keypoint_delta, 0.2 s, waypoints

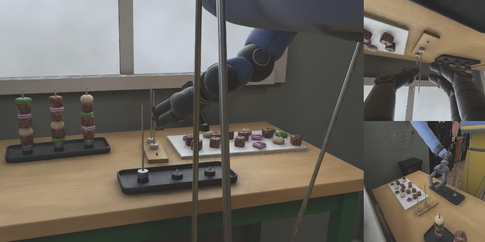R -34 281 1056, -48 55 69, -82 0 -57, 22, tips 0 -23 176, 15 22 178, -15 21 178. Camera 414, 0 26 97, 100 -2 0

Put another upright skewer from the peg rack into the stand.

R508508506492488504487488496t500500500i500500500m500500500
